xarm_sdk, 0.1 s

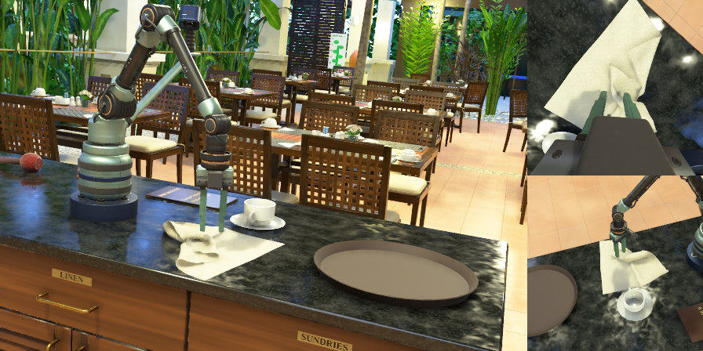R 374 -111 62, 1 0 -100, -88 -47 -1, 30. Camera 968 -1354 492, -35 91 -21, 92 37 8
arm.set_servo_cartesian([374.3, -111.4, 62.3, -179.4, -0.6, -61.8])
arm.set_gripper_position(323)

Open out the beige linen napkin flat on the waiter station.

arm.set_servo_cartesian([369.3, -114.4, 62.3, -179.4, -0.6, -64.3])
